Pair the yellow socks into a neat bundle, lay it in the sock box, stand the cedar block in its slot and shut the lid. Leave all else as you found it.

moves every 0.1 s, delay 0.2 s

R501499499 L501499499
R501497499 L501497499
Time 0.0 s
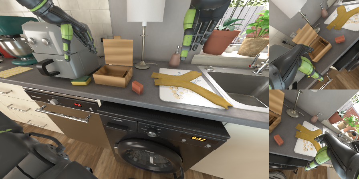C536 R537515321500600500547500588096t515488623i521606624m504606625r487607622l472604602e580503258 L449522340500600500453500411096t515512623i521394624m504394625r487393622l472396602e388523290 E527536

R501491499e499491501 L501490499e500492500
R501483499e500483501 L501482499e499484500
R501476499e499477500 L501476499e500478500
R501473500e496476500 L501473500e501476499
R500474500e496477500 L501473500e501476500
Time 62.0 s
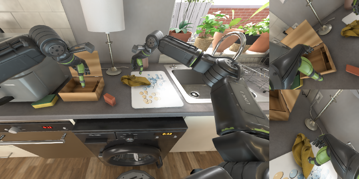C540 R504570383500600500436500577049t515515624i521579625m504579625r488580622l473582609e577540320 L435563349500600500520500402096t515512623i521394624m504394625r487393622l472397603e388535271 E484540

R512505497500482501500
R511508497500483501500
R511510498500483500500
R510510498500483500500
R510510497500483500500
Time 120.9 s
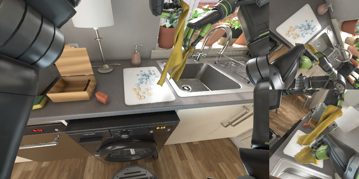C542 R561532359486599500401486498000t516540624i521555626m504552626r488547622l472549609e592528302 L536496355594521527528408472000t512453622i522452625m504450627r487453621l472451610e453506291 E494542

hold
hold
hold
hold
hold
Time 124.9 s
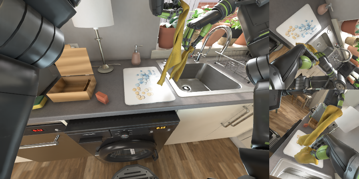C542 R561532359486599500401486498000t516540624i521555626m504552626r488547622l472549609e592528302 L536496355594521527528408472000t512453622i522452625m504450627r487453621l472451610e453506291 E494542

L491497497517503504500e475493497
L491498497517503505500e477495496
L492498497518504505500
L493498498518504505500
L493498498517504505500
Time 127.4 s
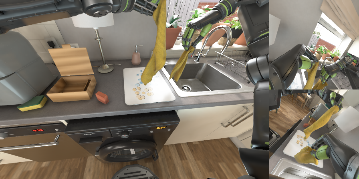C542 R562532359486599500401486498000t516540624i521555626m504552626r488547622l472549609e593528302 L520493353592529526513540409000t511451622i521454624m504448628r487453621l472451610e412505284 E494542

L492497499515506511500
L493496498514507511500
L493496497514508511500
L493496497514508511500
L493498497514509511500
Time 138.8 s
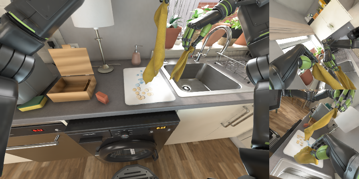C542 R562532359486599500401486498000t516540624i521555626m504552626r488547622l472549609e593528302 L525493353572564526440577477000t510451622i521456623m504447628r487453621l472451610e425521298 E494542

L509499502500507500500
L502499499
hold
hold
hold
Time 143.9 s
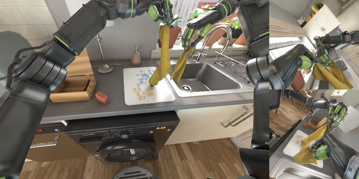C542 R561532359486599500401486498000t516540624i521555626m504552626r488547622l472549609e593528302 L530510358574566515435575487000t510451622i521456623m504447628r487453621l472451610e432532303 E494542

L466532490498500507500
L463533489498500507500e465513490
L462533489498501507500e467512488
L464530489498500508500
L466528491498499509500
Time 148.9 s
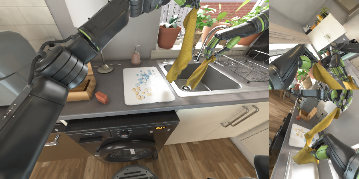C542 R585539350480598506407479531000t515540624i521555626m504553626r488547622l472549609e616541283 L553496357585551516450586490000t510451622i521456623m504447628r487453621l472451610e451527302 E494542

hold
hold
hold
hold
hold
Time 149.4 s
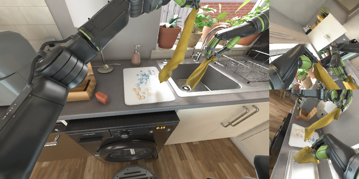C542 R585539350480598506407479531000t515540624i521555626m504553626r488547622l472549609e616541283 L553496357585551516450586490000t510451622i521456623m504447628r487453621l472451610e452527302 E494542

hold
hold
hold
hold
hold
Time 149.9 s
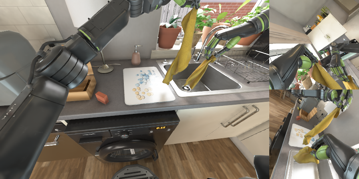C542 R585539350480598506407479531000t515540624i521555626m504553626r488547622l472549609e616541283 L553496357585551516450586490000t510451622i521456623m504447628r487453621l472451610e452527302 E494542

hold
hold
hold
hold
hold
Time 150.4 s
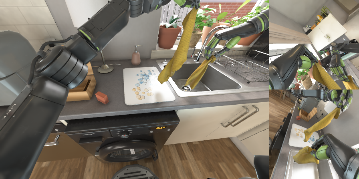C542 R585539350480598506407479531000t515540624i521555626m504553626r488547622l472549609e616541283 L553496357585551516450586490000t510451622i521456623m504447628r487453621l472451610e452527302 E494542

hold
hold
hold
hold
hold
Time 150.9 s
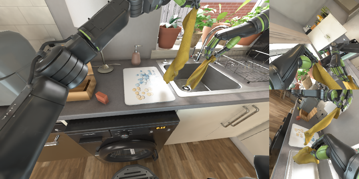C542 R585539350480598506407479531000t515540624i521555626m504553626r488547622l472549609e616541283 L553496357585551516450586490000t510451622i521456623m504447628r487453621l472451610e452527302 E494542

hold
hold
hold
hold
hold
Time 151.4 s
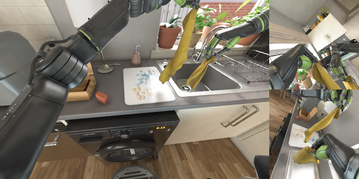C542 R585539350480598506407479531000t515540624i521555626m504553626r488547622l472549609e616541283 L553496357585551516450586490000t510451622i521456623m504447628r487453621l472451610e452527302 E494542

hold
hold
hold
hold
hold
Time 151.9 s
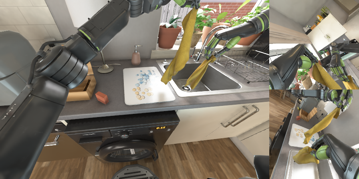C542 R585539350480598506407479531000t515540624i521555626m504553626r488547622l472549609e616541283 L553496357585551516450586490000t510451622i521456623m504447628r487453621l472451610e452527302 E494542

hold
hold
hold
hold
hold
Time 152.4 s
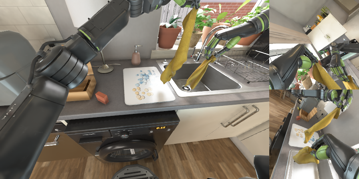C542 R585539350480598506407479531000t515540624i521555626m504553626r488547622l472549609e616541283 L553496357585551516450586490000t510451622i521456623m504447628r487453621l472451610e452527302 E494542

hold
hold
L497510497501500499500
L495519496e486514506
L492519491e478512504
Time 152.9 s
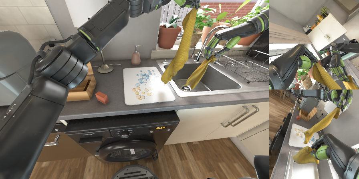C542 R585539350480598506407479531000t515540624i521555626m504553626r488547622l472549609e616541283 L553496357585551516450586490000t510451622i521456623m504447628r487453621l472451610e452527302 E494542

L490513483e475509503
L488511478500500501500e474508502
L487510477500500502500e474506500
L481513478499500503500
L475515481499500504500
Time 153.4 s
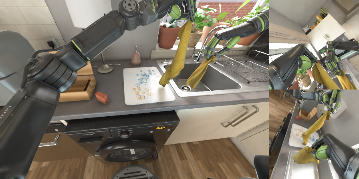C542 R585539350480598506407479531000t515540624i521555626m504553626r488547622l472549609e616541283 L549505351585550517451586491000t510451621i521456623m504447628r487453621l472451610e439533304 E494542

L469518487499501506500
L465521491498501507500
L461526494498500508500
L462528496498500508500e467506489
L475518497499501505500
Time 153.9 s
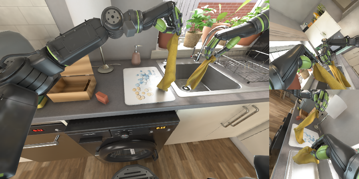C542 R585539350480598506407479531000t515540624i521555626m504553626r488547622l472549609e616541283 L535515343580558516443582489000t510451622i521456623m504447628r487453621l472451610e420535302 E494542

L491505498500501502500
hold
hold
hold
hold
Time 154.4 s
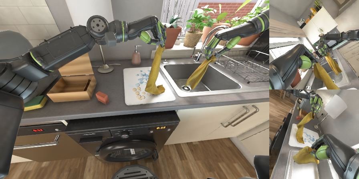C542 R586539350480598506407479531000t515540624i521555626m504553626r488547622l472549609e616541283 L525523342576564515437577488000t510451622i521456623m504447628r487453621l472451610e411537299 E494542

hold
hold
hold
hold
hold
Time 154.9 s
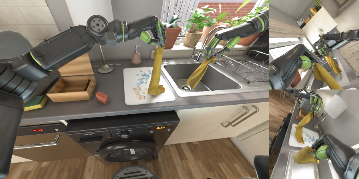C542 R586539350480598506407479531000t515540624i521555626m504553626r488547622l472549609e616541283 L525523342575564515437577488000t510451622i521456623m504447628r487453621l472451610e411537299 E494542

hold
hold
hold
hold
hold
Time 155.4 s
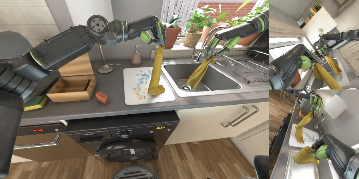C542 R586539350480598506407479531000t515540624i521555626m504553626r488547622l472549609e616541283 L525523342575564515437577488000t510451622i521456623m504447628r487453621l472451610e411537299 E494542

hold
hold
hold
hold
hold
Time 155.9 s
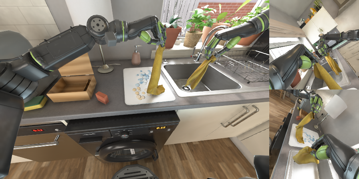C542 R586539350480598506407479531000t515540624i521555626m504553626r488547622l472549609e616541283 L525523342575564515437577488000t510451622i521456623m504447628r487453621l472451610e411537299 E494542

hold
hold
hold
R498498499 L496501499500500501500
R493498500501497500500 L484509500499499503500
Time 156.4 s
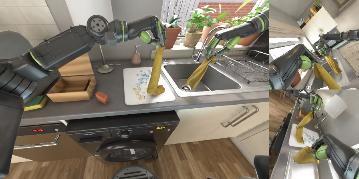C542 R586539350480598506407479531000t515540624i521555626m504553626r488547622l472549609e616541283 L525523342575564515437577488000t510451622i521456623m504447628r487453621l472451610e411537299 E494542

R488498501501494499500 L470519502498498506500
R485498502500493498500 L463525503498498507500
R485498501500493499500 L463525503498498507500e477506488
R486498501500493499500 L466522505498497508500e480499487
R487498501500493499500 L468519506498496509500
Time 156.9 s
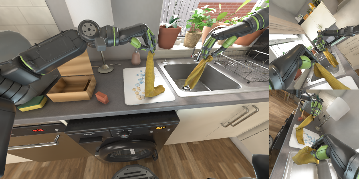C542 R582539351481598505405480525000t515540624i521555626m504553626r488547622l472549609e614540286 L514531344570570515432572485000t510451622i521456623m504447628r487453621l472451610e404539296 E494542

R486498501500493499500 L468520506498495509500
R486498501500493499500 L467522507497495509500
R485498501500493499500 L467522511497495509500
R485497501500493499500 L468521515497494509500
R486497501500493498500 L469520517497493509500e495496495
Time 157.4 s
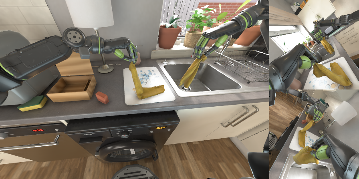C542 R575539352482598503402482512000t515540624i521555626m504553626r488547622l472549609e609539291 L496544347557580517423560476000t510451622i521456623m504447628r487453621l472451610e394539289 E494542

R486498500500493498500 L470519517497493509500e496494495
R485498500500493499500 L473518518496493509500
R485499500500492499500 L477518519496493509500
R485499501500492499500e488493508 L479517520496493509500
R487499501500493499500 L480516518496493508500
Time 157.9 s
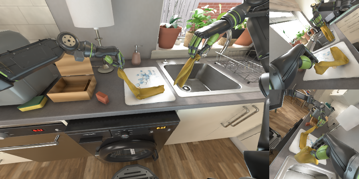C542 R568538353484599500401484499000t515540624i521555626m504553626r488547622l472549609e604537297 L480555357541589518419545463000t510451622i521456623m504447628r487453621l472451610e391538286 E494542

R492498500 L487510510498496505500
hold
L499499498
hold
hold
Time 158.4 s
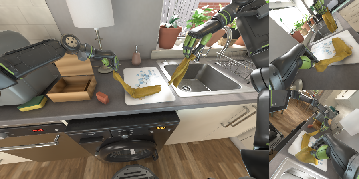C542 R563539354486599498402486490000t516540624i521555626m504552626r488547622l472549609e600535299 L472563364530594516418534454000t510451622i521456623m504447628r487453621l472451610e393537287 E494542

hold
hold
hold
hold
hold
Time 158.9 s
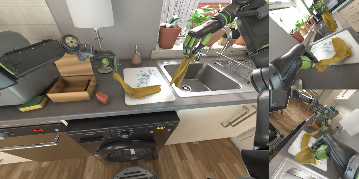C542 R563539354486599499402486490000t516540624i521555626m504552626r488547622l472549609e600535299 L472563364530594516418534454000t510451622i521456623m504447628r487453621l472451610e393537287 E494542

hold
L499499499
hold
hold
hold
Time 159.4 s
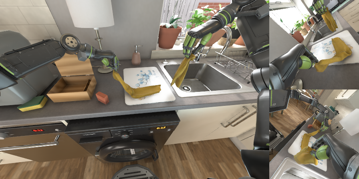C542 R563539354486599499402486490000t516540624i521555626m504552626r488547622l472549609e600535299 L472563364530594516418534454000t510451622i521456623m504447628r487453621l472451610e393537287 E494542

hold
hold
hold
R498511504500493499500
R495524509500486499500
